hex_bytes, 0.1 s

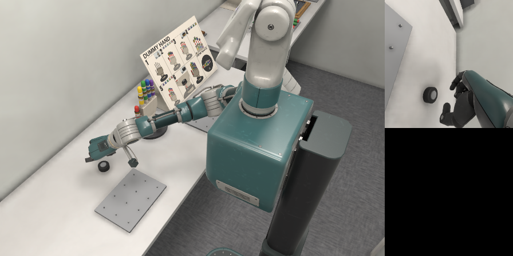R -346 982 807, -23 85 47, -90 0 -43, 19, tips 16 23 107, 17 71 107, 6 43 74, -10 40 66, -21 39 59. Base. Camera 1809, 0 71 70, 100 0 0

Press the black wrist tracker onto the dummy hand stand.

800800800800800800CD3800800800800800800800800800800800800800800800800800800
